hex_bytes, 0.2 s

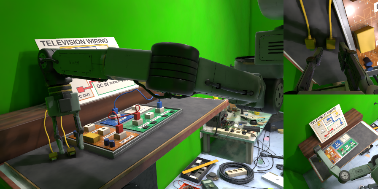R -228 262 573, 8 98 -16, 88 0 48, 38. Base. Camera 308, -2 22 97, 100 8 0

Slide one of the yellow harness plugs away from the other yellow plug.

800806875800800800AE0800800800
